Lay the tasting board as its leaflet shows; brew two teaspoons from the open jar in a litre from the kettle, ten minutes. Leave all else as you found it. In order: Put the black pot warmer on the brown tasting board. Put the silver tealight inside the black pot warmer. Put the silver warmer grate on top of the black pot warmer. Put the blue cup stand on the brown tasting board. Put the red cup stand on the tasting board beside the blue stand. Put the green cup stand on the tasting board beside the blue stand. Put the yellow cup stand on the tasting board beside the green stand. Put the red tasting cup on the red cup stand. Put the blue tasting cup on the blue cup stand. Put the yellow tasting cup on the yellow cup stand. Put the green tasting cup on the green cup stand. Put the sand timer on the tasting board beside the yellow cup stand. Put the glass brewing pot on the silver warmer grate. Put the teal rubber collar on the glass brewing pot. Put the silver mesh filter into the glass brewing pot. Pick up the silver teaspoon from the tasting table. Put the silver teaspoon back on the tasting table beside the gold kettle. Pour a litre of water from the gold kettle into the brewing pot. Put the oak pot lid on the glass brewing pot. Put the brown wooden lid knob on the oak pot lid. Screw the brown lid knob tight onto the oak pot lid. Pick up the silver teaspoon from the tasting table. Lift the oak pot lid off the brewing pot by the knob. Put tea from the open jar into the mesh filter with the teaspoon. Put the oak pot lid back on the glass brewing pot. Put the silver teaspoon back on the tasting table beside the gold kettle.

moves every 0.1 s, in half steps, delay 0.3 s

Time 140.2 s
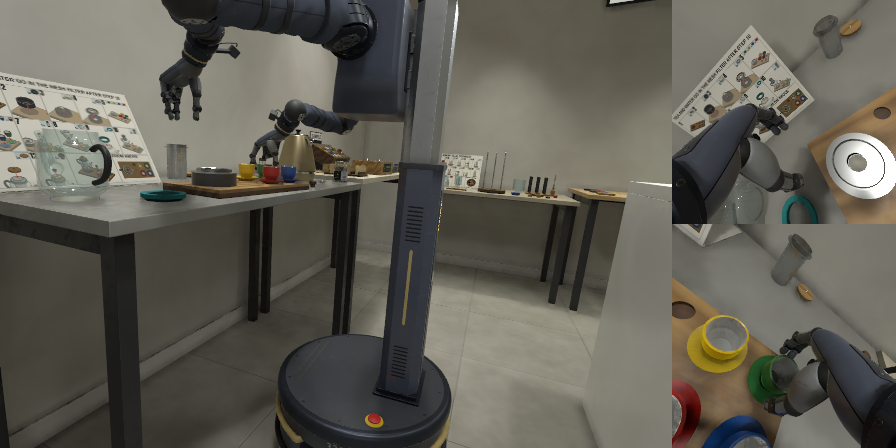C511 R439517577499600500409499542068t515505624i524588625m507588625r490540563l479540558e506471635 L401484497500600500587500450069t515495625i524412625m506411626r490460566l479461560e440444405

R501460502e487478506
R499464506t500501500
R496472517500496500500
R491476539500494500500i500499500
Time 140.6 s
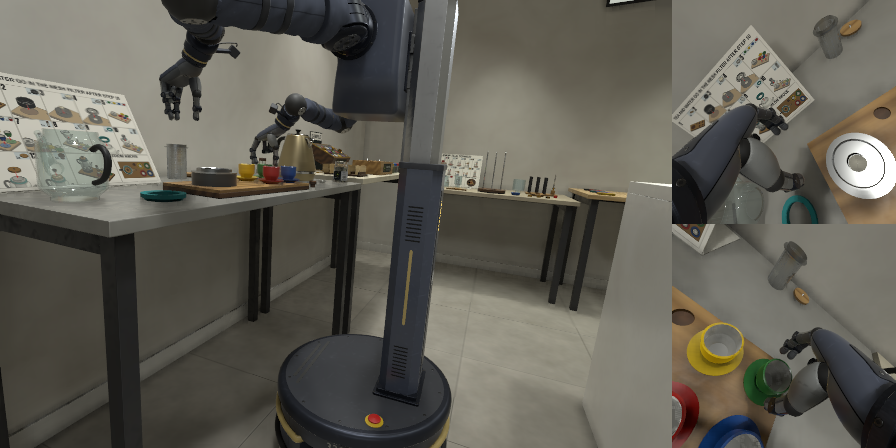C511 R439512577499600500409499542068t515505625i524588625m507588625r490540565l479539559e505470635 L401484497500600500587500450069t515495625i524412625m506411626r490460566l479461560e440444405

R486474563500492500500
R483478582499490498500t500502500i500498500m500499500
R480482593499486498500t500507500i500496500m500496500r500501499l500500499
R478488597500484500500t500501500i500498500m500499500r500501500l501500500
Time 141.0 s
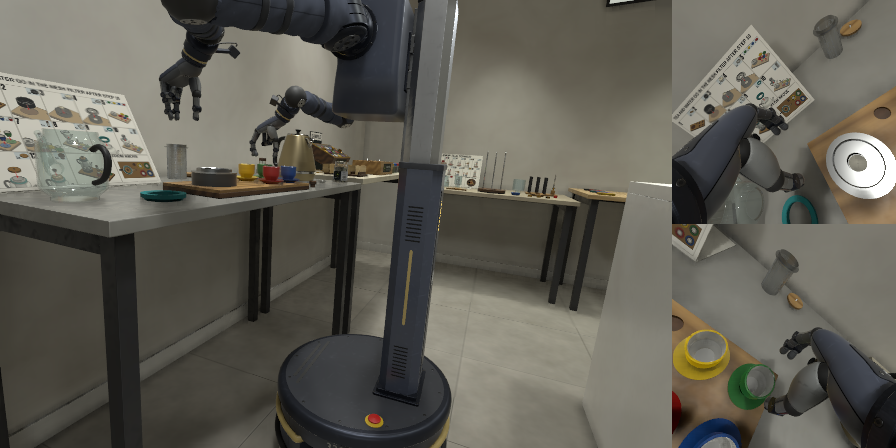C511 R437505585499600501408499539067t515506624i524587625m507588625r490540566l479539559e509462641 L401484497500600500587500450069t515495625i524412625m506411626r490460566l479461560e440444405

R478492597500484500500t500506500i500496500m500496500r500500499l500500499
R480496595500484500500t500499500i500500501m500499500r500500501l500500501
R478498597500486500500i500501500
R478500597500486500500t500499500i500500499m500499500e528472511
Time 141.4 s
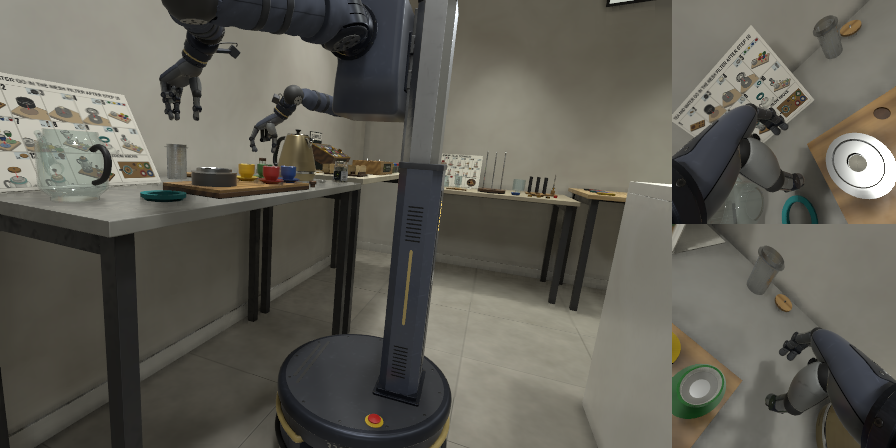C511 R433502603500600500404500529061t515509625i524585625m507586625r490540565l479539559e519456646 L401484497500600500587500450069t515495625i524412625m506411626r490460566l479461560e440444405

R479504598500482500500i500499500
R480508595500484500500i500499500
R481514590500488500500
R485514573501492502500
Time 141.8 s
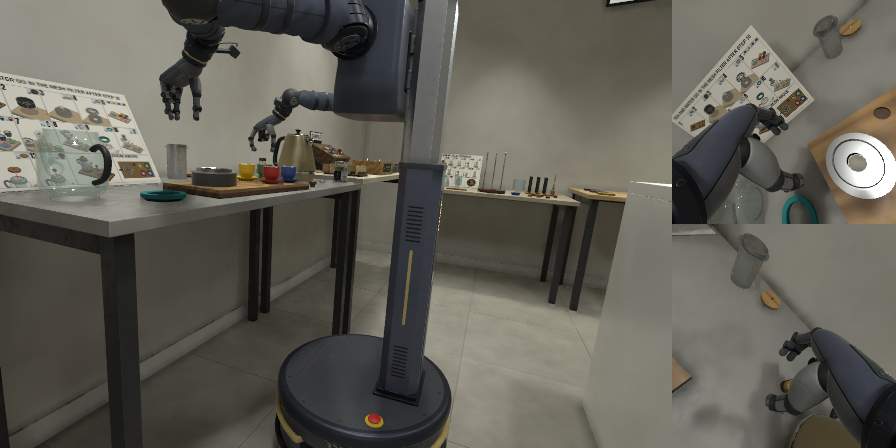C511 R427502627501600500401500516059t515510625i524584625m507584625r490540566l479539560e527448650 L401484497500600500587500450069t515495625i524412625m506411626r490460566l479461560e440444405

R490514549501494502500
R494512525
R498506508
hold
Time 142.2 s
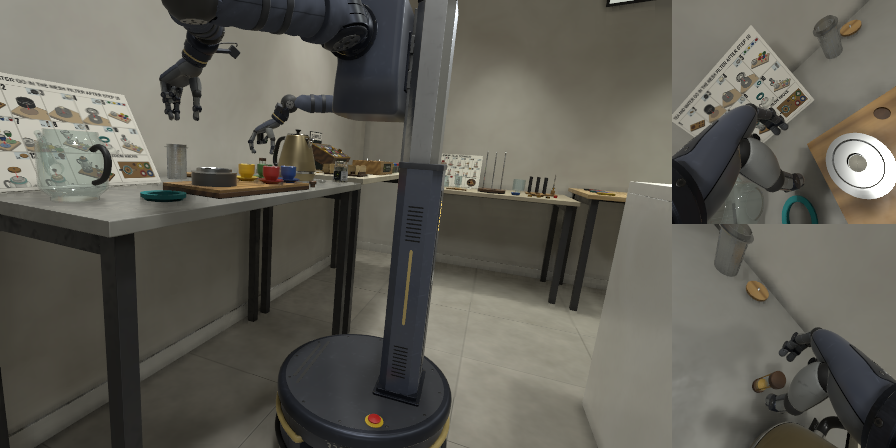C511 R424505643500600500400500509058t515510625i524583625m507583625r490540566l479539560e527448650 L401484497500600500587500450069t515495625i524412625m506411626r490460566l479461560e440444405

hold
R500504500t500502500i500499500m500499500
R500512500t500506500i500496500m500497500r500500498l500500498
R502520499t500505500i500495500m500495500r499500500l500500499
R502524499501500502500t500504500i500495500m500495500r500500501
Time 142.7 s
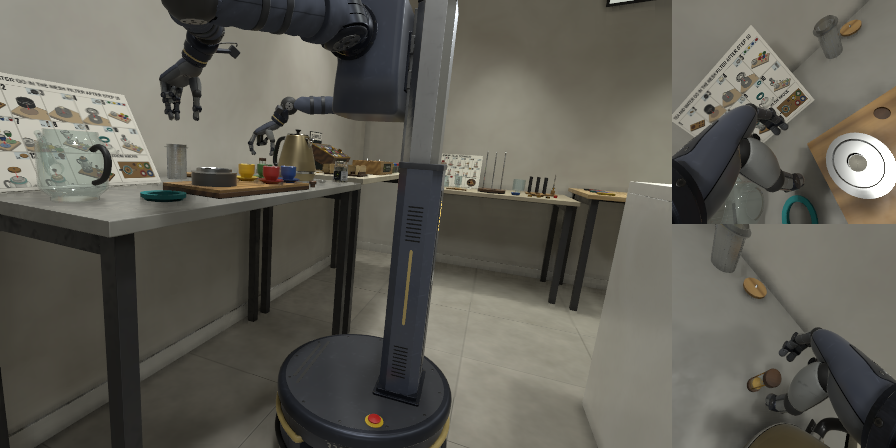C511 R423506644500600500400500508058t515510625i524583625m507583625r490540566l479539560e527449649 L401484497500600500587500450069t515495625i524412625m506411626r490460566l479461560e440444405

R500520500t500504500i500496500m500495500r500500501l500500501
R500516500t500504500i500498500m500498500
Rt500502500i500499500m500499500
Rt500503500i500498500m500498500
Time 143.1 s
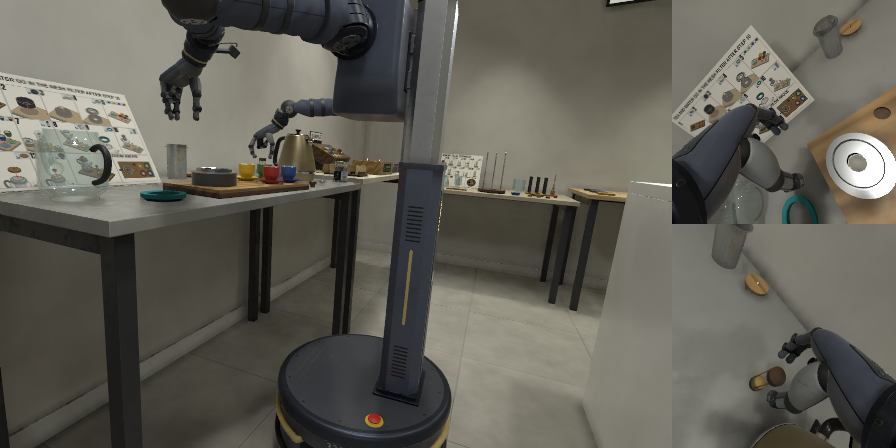C511 R423510644500600500400500508049t515515625i524578625m507579625r490540566l478539559e527450649 L401484497500600500587500450069t515495625i524412625m506411626r490460566l479461560e440444405

Rt500503500i500496500m500496500
Rt500511500i500488500m500488500
Rt500503500i500497500m500497500
Rt500506499i500498500m500497499r500500499l501500499
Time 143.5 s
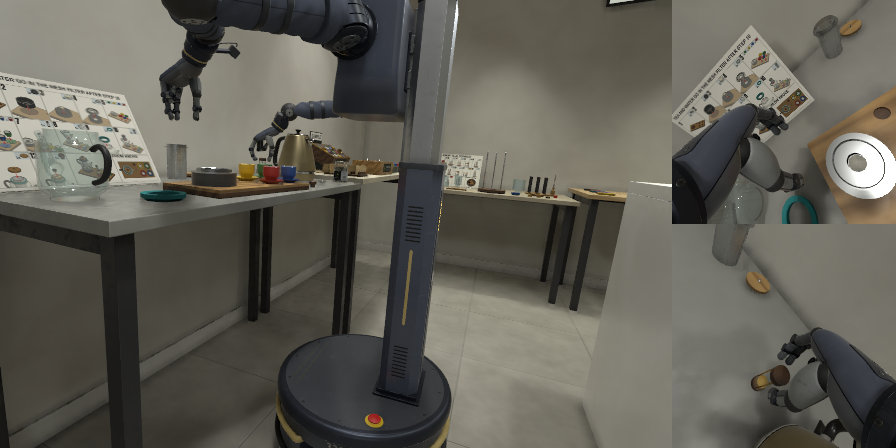C511 R423512644499600501400499508041t515519625i524575625m506575625r490540566l478539560e527451649 L401484497500600500587500450069t515495625i524412625m506411626r490460566l479461560e440444405

Rt500503500i500496500m500496500r500500499l501500500
Rt500504500i500495500m500495500r499500500
Rt500501500i500495500m500499500r500500501
Rt500505498i500499499m500500499r500500499
